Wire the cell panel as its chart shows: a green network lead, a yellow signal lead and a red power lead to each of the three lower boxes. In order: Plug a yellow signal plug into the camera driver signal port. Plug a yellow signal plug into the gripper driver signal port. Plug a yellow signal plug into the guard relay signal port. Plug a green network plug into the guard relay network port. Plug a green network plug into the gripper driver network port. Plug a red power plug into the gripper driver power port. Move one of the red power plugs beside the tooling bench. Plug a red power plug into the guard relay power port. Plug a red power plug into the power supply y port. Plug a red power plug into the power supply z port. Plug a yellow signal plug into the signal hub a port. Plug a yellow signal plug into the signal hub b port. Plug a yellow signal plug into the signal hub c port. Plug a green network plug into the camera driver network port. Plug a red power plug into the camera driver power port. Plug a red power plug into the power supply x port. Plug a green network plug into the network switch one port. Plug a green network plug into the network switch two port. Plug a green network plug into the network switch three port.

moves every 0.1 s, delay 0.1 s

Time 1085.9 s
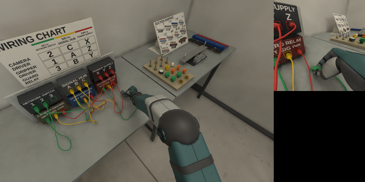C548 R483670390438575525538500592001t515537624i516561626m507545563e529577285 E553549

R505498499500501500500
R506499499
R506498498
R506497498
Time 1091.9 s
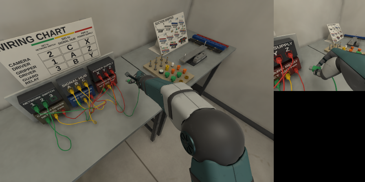C548 R493637389440575528542500591001t515537624i516561626m507545563e537559272 E553549

hold
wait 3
B500500499
B498500498
B494500496
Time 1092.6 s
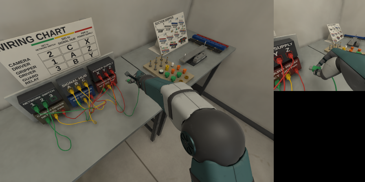C548 R493637389440575528542500591001t515537624i516561626m507545563e537558272 E553549

B488500493
B481500489
B475500486
B470501483
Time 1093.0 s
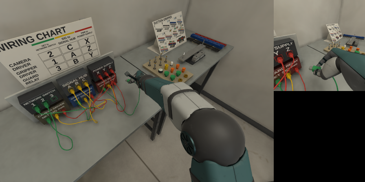C548 R493637389440575528542501591001t515537624i516561626m507545563e537558273 E553549

B465501480
B460501478
B455501476
B451501473
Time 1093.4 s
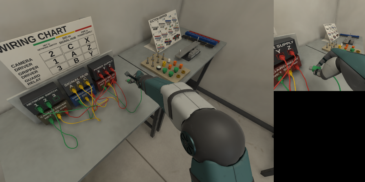C548 R493637389440575528542500591001t515537624i516561626m507545563e538558274 E553549

B446502470
B442502468
B438502467
B435502466
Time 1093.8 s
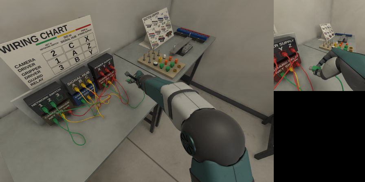C548 R493637389440575528542500591001t515537624i516561626m507545563e538558274 E553549

R501500500 B432502463
B430503461
B428503460
B426503460
